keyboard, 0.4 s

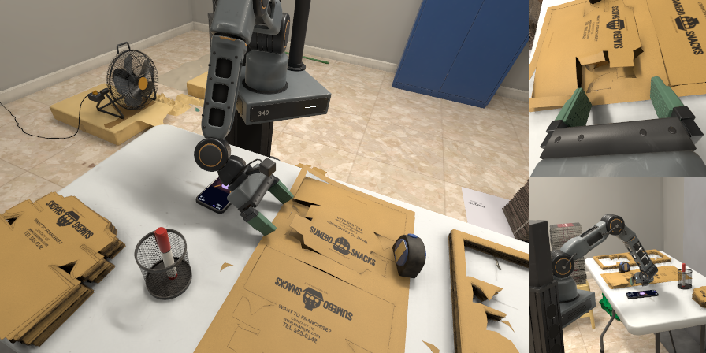R 58 485 432, 76 56 -34, -41 0 -91, 94. Camera 514, 4 66 75, 100 -7 0

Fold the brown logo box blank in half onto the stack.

> a7 w3
